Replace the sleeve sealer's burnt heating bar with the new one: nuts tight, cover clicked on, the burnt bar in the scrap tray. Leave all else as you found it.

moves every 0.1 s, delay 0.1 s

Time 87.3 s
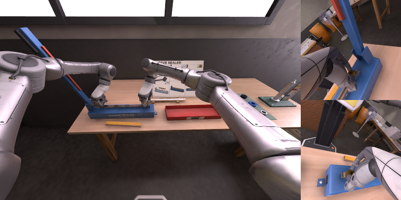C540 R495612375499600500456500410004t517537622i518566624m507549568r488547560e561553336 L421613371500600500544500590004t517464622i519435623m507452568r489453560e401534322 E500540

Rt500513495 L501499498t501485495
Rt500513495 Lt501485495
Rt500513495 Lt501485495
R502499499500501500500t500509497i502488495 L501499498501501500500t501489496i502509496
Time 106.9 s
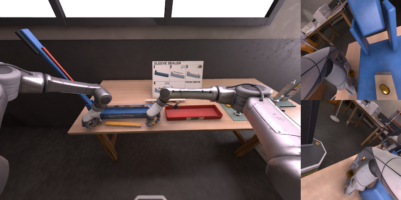C540 R506635353500600500416500446016t516528622i518574623m507547574r489545566e598560328 L411636348501600500584499554015t516471622i518427623m507453574r489456567e386535313 E500540

R501498499m500500505r500498504 L500497499i500501500r500500503
R501494499i499500501 L500493499m500500502
R501490499500501500500i500498500 L501489499500502500500
R501487499500504500500i500497500r500500501 L501484499500505500500
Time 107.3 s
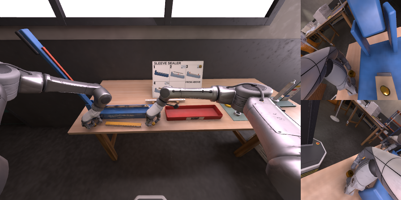C540 R506634353500600500416500446016t516529622i517576623m507547579r489543571e598559328 L411635347501600500584499553015t516471622i518427623m507453579r489457571e386534312 E500540

R501482499500508500500e507488498 L501478499500510500500
R501476498500514500500i500498500e512480496 L500470499500517500500
R501470498500519500500e515475495 L501464499501523501500
R499467499500522501500e514474493 L503462500501526501500e496471487
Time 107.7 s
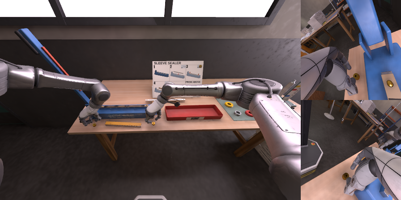C540 R506625353500600500408500460014t516529622i518573624m507547579r489543571e604550326 L411624348501600500593499535014t516471622i518427623m507453580r489457571e383524307 E500540

R496467500501523501500 L505466502501528500500e497473487
R493471502501524501500 L508472505503528500500
R487475505501526501500 L511481507505528501500
R481480506501526502500 L515488510506529501500
